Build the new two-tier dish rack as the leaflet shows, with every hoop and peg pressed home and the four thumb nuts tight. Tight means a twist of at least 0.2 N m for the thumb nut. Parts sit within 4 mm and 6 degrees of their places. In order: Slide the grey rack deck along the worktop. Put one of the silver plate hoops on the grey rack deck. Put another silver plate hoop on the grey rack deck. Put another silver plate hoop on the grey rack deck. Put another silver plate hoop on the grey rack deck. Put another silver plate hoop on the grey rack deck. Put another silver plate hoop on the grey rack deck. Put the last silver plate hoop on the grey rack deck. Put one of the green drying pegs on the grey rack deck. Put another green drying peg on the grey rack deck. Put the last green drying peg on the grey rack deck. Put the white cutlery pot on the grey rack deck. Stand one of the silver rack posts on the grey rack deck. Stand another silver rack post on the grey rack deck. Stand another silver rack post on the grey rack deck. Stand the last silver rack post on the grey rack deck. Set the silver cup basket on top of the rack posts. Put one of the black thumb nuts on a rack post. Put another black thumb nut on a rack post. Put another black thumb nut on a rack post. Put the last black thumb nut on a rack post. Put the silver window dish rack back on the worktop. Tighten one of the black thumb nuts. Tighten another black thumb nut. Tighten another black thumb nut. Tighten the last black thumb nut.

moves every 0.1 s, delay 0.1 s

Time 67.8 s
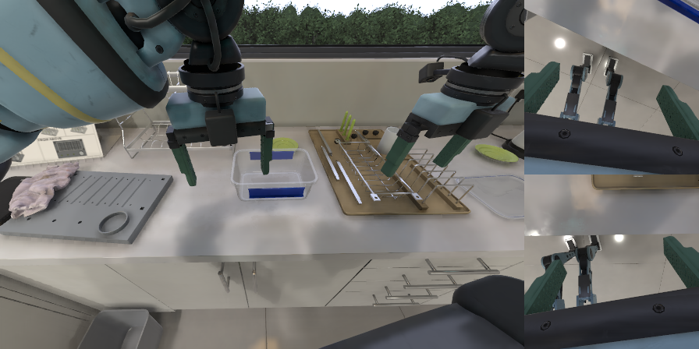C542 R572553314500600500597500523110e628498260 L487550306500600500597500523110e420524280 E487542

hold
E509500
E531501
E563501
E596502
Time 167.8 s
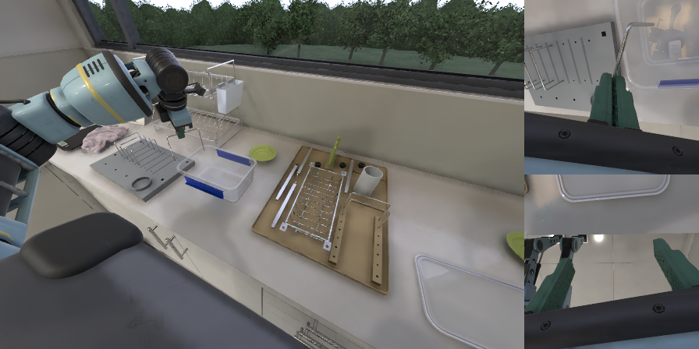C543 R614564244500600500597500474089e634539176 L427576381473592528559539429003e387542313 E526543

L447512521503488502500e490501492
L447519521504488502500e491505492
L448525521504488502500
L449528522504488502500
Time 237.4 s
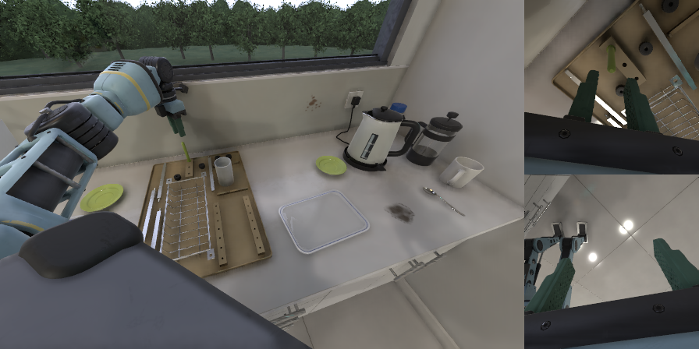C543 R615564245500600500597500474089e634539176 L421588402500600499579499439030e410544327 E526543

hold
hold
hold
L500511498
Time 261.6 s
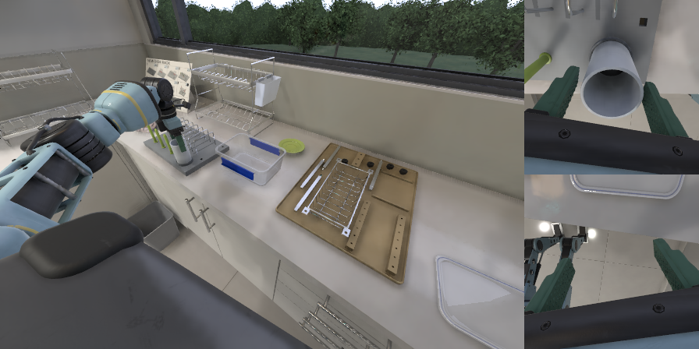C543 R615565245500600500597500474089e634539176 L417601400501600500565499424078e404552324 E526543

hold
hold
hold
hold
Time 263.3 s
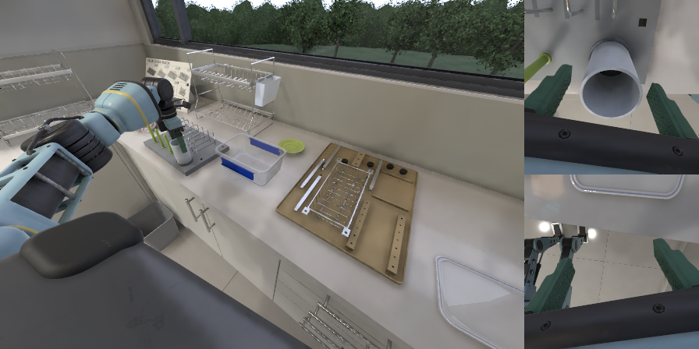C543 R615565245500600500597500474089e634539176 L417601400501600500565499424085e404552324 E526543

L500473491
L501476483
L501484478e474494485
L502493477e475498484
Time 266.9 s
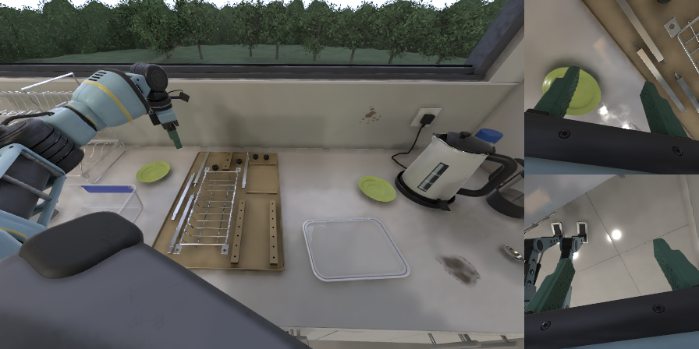C543 R615565245500600500597500474089e634539176 L422590390501600500555499417063e394549319 E526543

L525509502500526500467
L526509501499526500500
L525509501499525500500
L523508501500524499500
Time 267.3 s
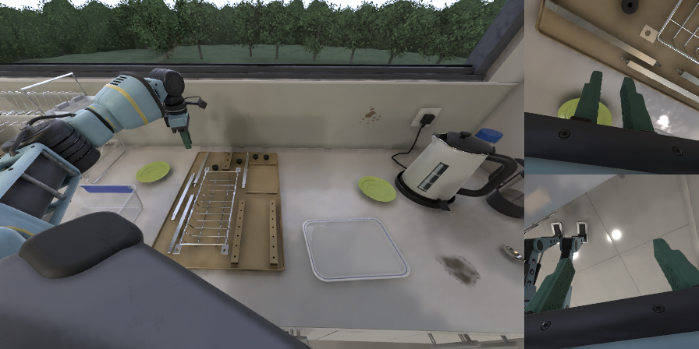C543 R615565245500600500597500474089e634539176 L433594391501600498519498402022e400550322 E526543

L522507501500523499500
L522506501500521500500
L523507501500523500500
L525509501500526499500e514500506
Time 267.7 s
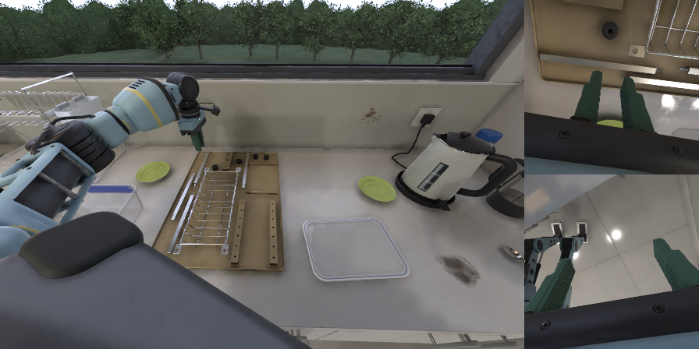C543 R615565245500600500597500474089e634539176 L443597391501600498484498401022e405552325 E526543

L526510501500526499500
L527509501500526500500
L527510501500527500500
L526510501500526499500
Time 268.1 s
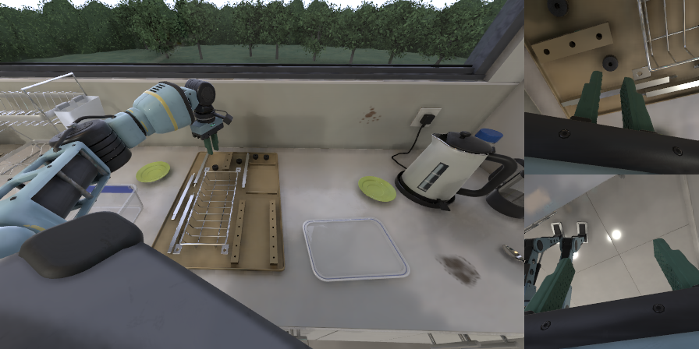C543 R615565245500600500597500474089e634539176 L455601391500600497446498416022e413553327 E526543

L523509500500523499500
L521508500499521499500
L521508500499522499500
L523508500500524499500
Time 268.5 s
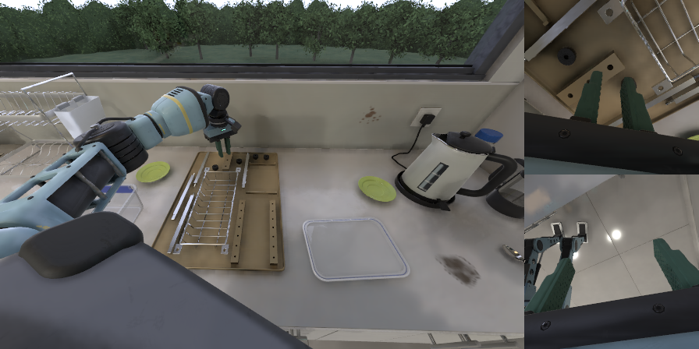C543 R615565245500600500597500474089e634539176 L465605392501600496420498441022e421555330 E526543

L525508501500525499500
L527509501500526499500
L526509501500526499500
L524508501500524499500
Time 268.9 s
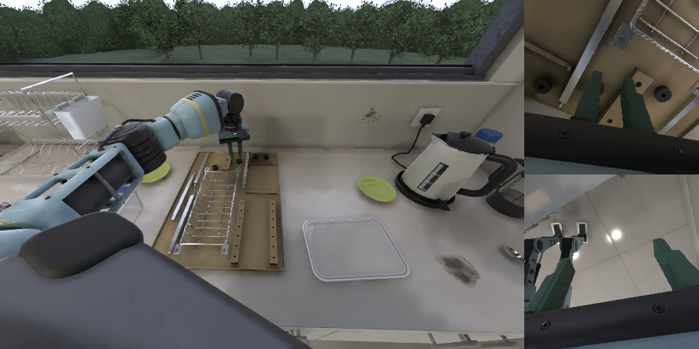C543 R615565245500600500597500474089e634539176 L476609392500600495403499476022e431556331 E526543

L519506501500519499500
L513504501500513500500
L506502501500506500500
hold
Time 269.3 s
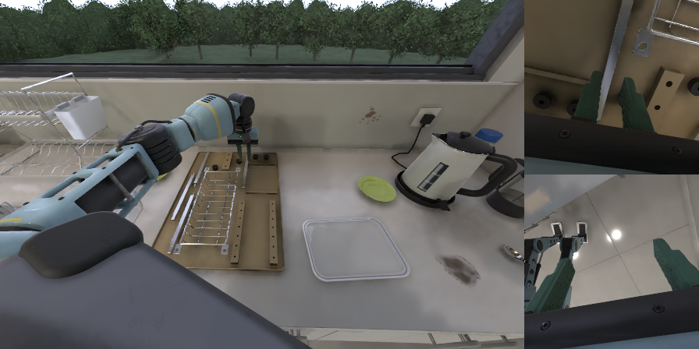C543 R615565245500600500597500474089e634539176 L483612392500600495400500502022e440557331 E526543

L500500500
hold
hold
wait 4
L499509499500501500500e497501500
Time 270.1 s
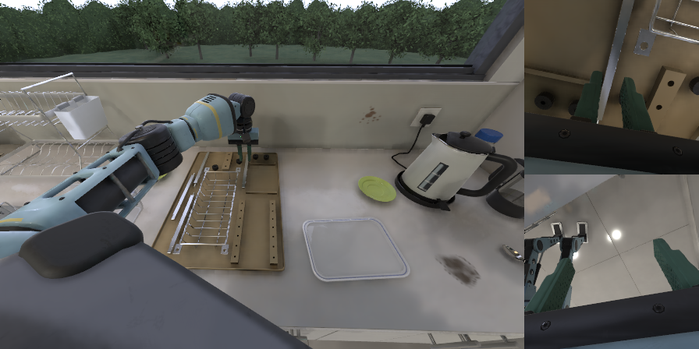C543 R615565245500600500597500474089e634539176 L483612392500600495400500502022e440557331 E526543

L499519499e498505499
L500521499
L500519499
L500518499501501500500
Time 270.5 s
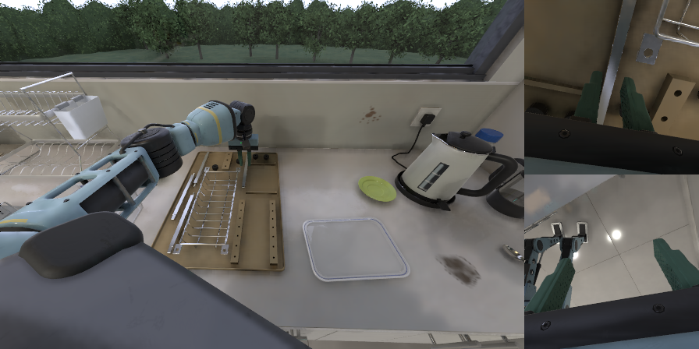C543 R615564245500600500597500474089e634539176 L483619392500600495400500503022e440559331 E526543

L501516499
L501509500
hold
hold
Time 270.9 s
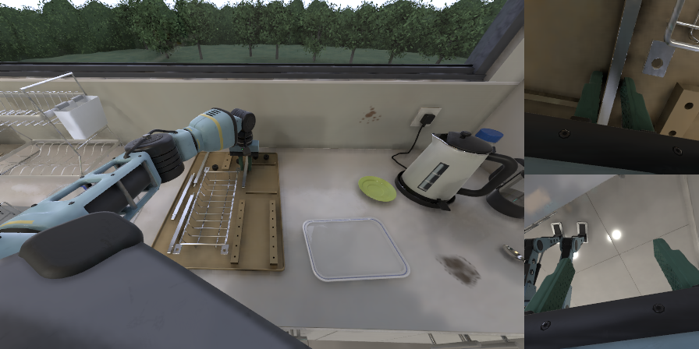C543 R615564245500600500597500474089e634539176 L483624392500600496400500503022e440562330 E526543

L500500500500499500478
hold
hold
hold
hold
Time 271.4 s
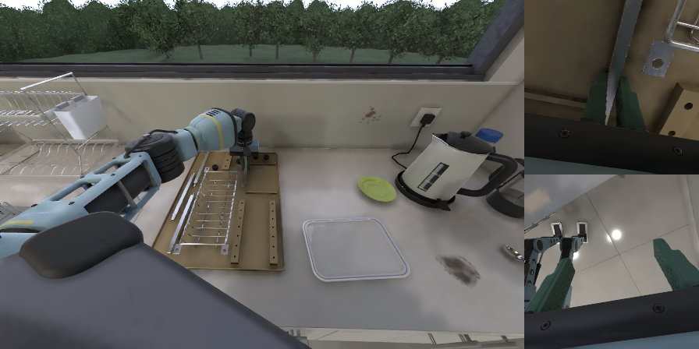C543 R615564245500600500597500474089e634539176 L483624392500600496400500502011e441562331 E526543

hold
L500492500
L500484500
L500480500
L500480500
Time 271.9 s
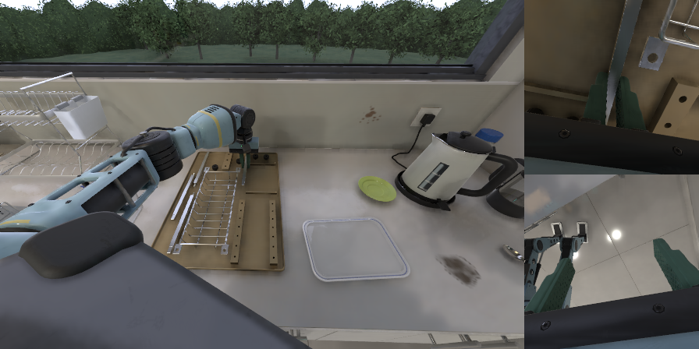C543 R615564245500600500597500474089e634539176 L483620392500600496400500503011e440560331 E526543

L500480500
L500483500
L500490500
hold
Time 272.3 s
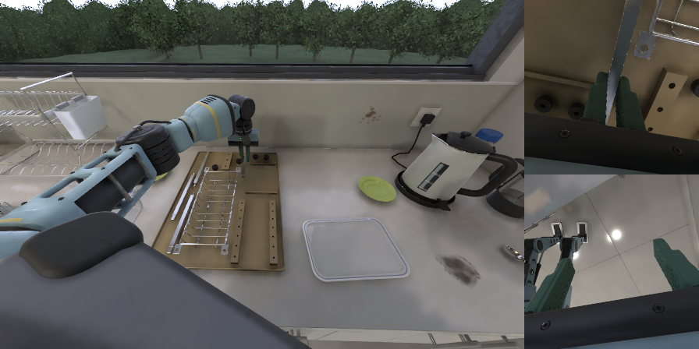C543 R615564245500600500597500474089e634539176 L484612392500600496400500503011e439557331 E526543

hold
L503501487
L506501474
L506500468
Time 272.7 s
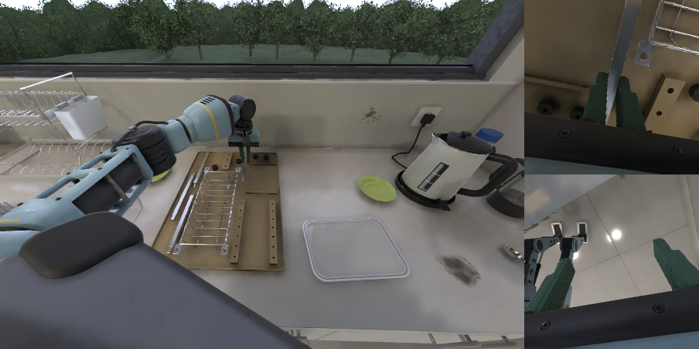C543 R615564245500600500597500474089e634539176 L484612388500600496400500503011e436557331 E526543

L507499467e479501497
L507500467
L507500468
L506501468
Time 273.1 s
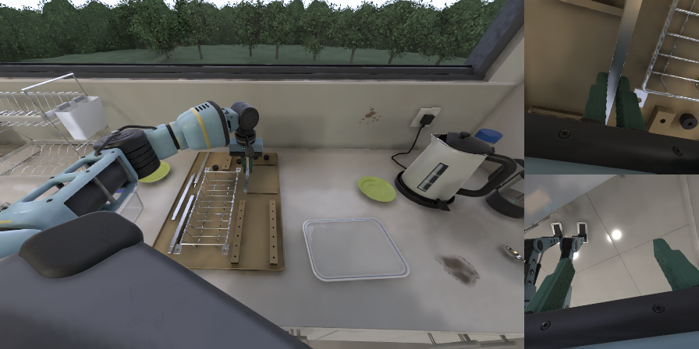C543 R615565245500600500597500474089e634539176 L487613374500600496400500503011e426559330 E526543

L506499467
L507500466
L507500466
L508500466
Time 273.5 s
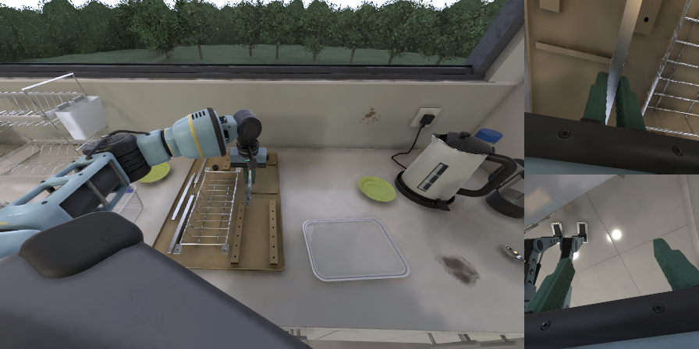C543 R615565245500600500597500474089e634539176 L490613359500600496400500502011e421561329 E526543

L508500466
L507499467
L507499468e498499500
L507499467
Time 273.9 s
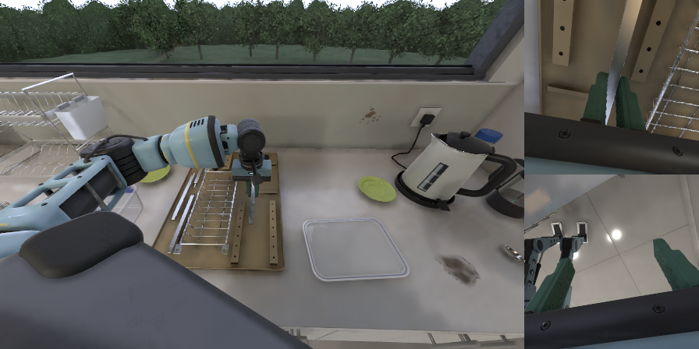C543 R615565245500600500597500474089e634539176 L494613344500600496400500502011e419563328 E526543

L507500467
L507500468
L506503471
L503510483
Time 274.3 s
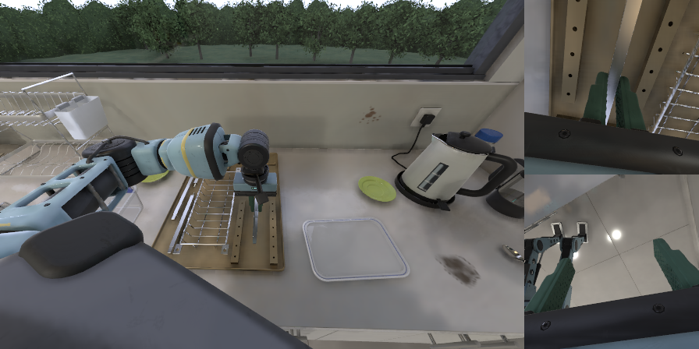C543 R615565245500600500597500474089e634539176 L497613329500600496400500503011e420563328 E526543

L501518496
L500521501
L500521500
L500517500
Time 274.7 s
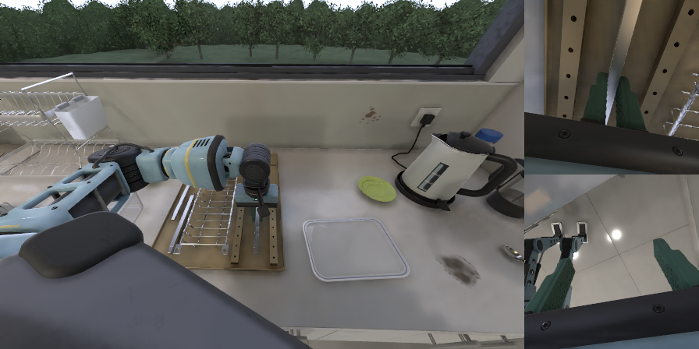C543 R615565245500600500597500474089e634539176 L497620327500600496400500502011e420567327 E526543

L500512499
L500506500
L500502500500501500514
L499501500500500500507
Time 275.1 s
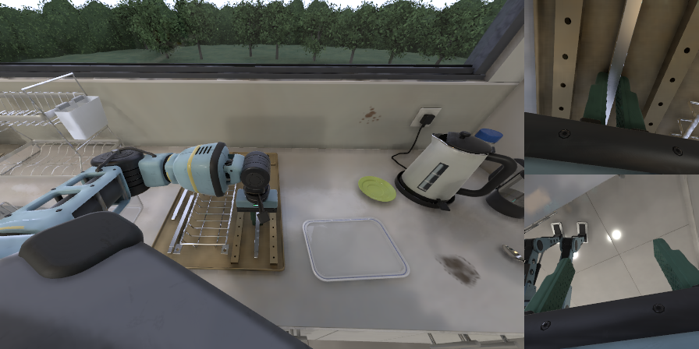C543 R615565245500600500597500474089e634539176 L497625327500600496400500503014e420569326 E526543

hold
L500500500
hold
hold
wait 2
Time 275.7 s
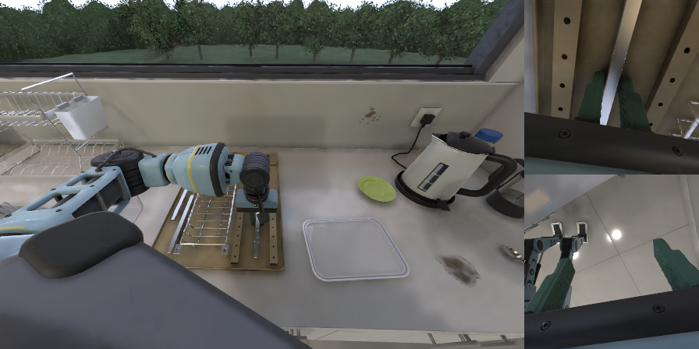C543 R615565245500600500597500474089e634539176 L497625327500600496400500503018e420569326 E526543

hold
L500487500
L500475502498500500504
L500478506492500500500
L499488511484500501500
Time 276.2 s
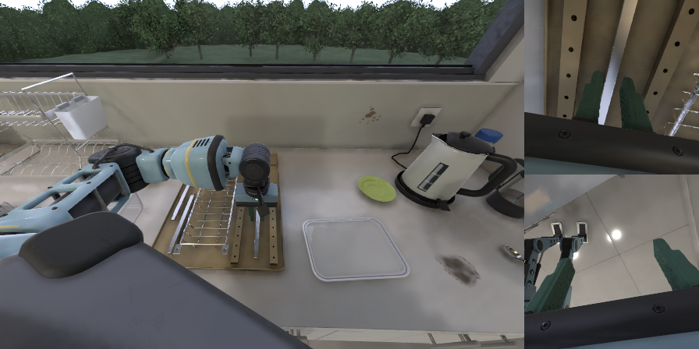C543 R615565245500600500597500474089e634539176 L497618327500600493400500503022e420567327 E526543

L500494515478500501500
L500495517475500501500
L499495517475500500500
L500494516477500500500
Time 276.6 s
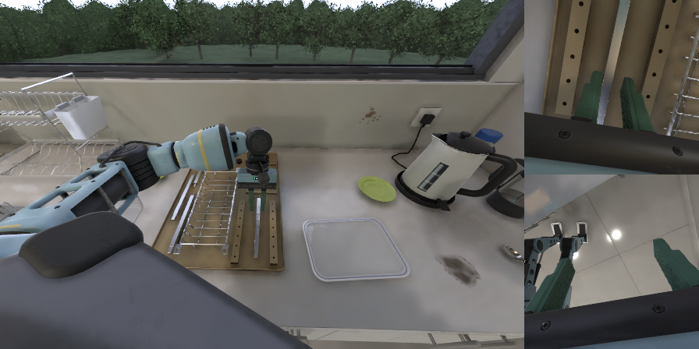C543 R615565245500600500597500474089e634539176 L497615334499592460400500503022e425567328 E526543

L500495512482500500500e521498503
L500497508488500500500e515494503
L500499505494500500500
hold
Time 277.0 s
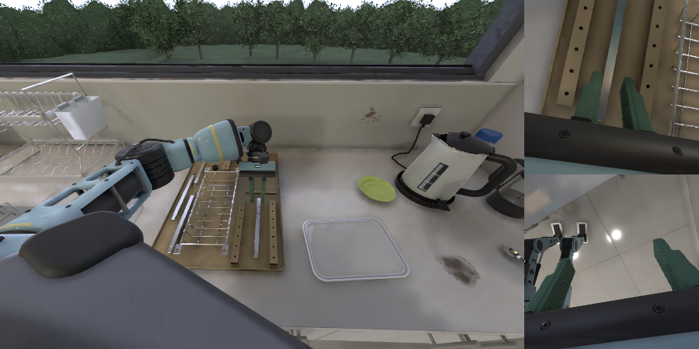C543 R615565245500600500597500474089e634539176 L497613339499579439400501503022e433567329 E526543

hold
L501508494501500501500
L502516489
L502518486
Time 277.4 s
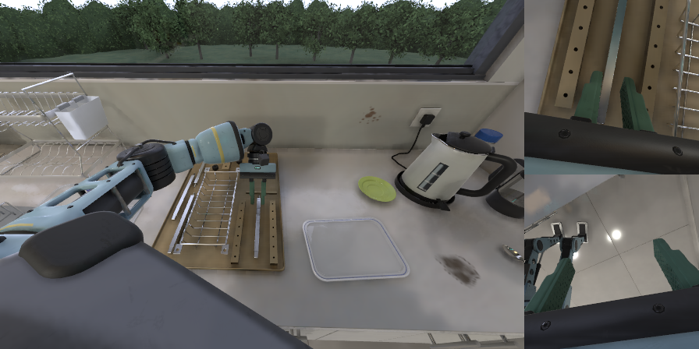C543 R615565245500600500597500474089e634539176 L497616337498579439400500503022e434567329 E526543

L501516487
L500514489
L500511491
L500506495
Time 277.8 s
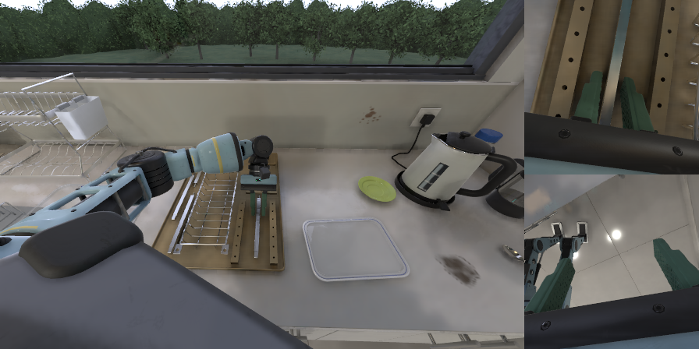C543 R615565245500600500597500474089e634539176 L497622332498579439400500503022e432571328 E526543

hold
L500500500
L500500500500500501478
hold
hold
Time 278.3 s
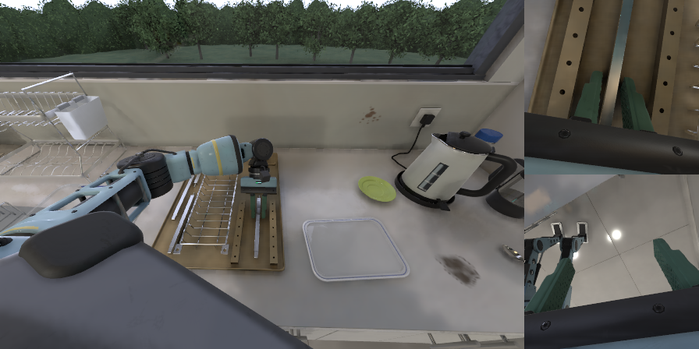C543 R615565245500600500597500474089e634539176 L498623331498579439400499503021e432572327 E526543

hold
hold
hold
L500492501
L500483501
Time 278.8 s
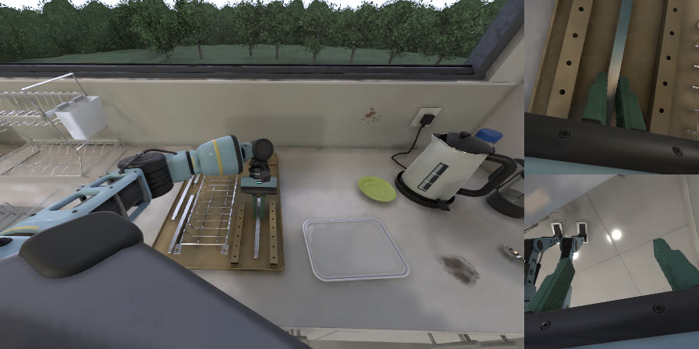C543 R615565245500600500597500474089e634539176 L497623331498579439400499503011e432572327 E526543

L500474500e496487504
L500470500500500500500e496485504
L500472500
L500478500
